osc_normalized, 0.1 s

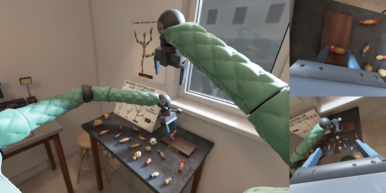R 719 -72 470, 35 19 -92, 7 -98 -17, 110. L 868 -32 72, -1 -42 -91, -100 1 1, 53. Camera 216 -413 630, 66 64 -39, 70 -72 2

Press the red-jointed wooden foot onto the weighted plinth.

[0.000, 0.000, 0.000, 0.000, 0.000, 0.000, -1.00, -0.006, 0.019, -0.004, -0.097, 0.003, -0.001, 0.20]
